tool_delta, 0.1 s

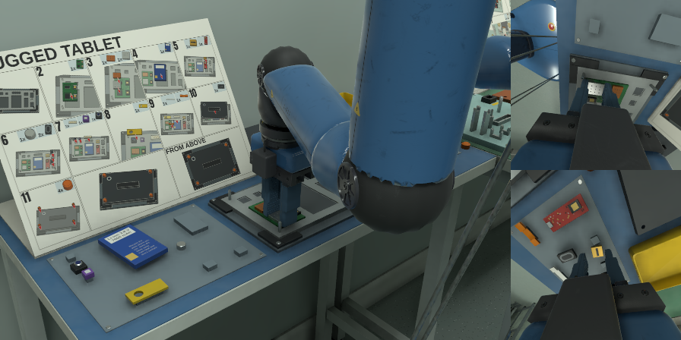R 247 451 1055, 0 100 0, -37 0 93, 34. L 40 458 759, -1 100 1, -63 -1 77, 29. Base. Camera 487, 0 45 89, 100 0 0

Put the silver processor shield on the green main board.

R501502501500500500500 L501499509501501500499 B500500500
